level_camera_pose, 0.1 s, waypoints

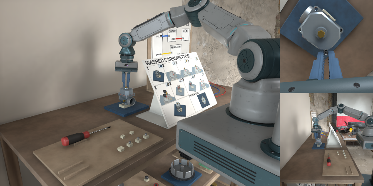R -72 294 1088, -6 100 0, -100 -6 0, 8. Base. Camera 407, 0 30 96, 100 0 0
R482573522494600500400494500008 B500500500

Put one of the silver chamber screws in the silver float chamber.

R482575522492600500400492500000
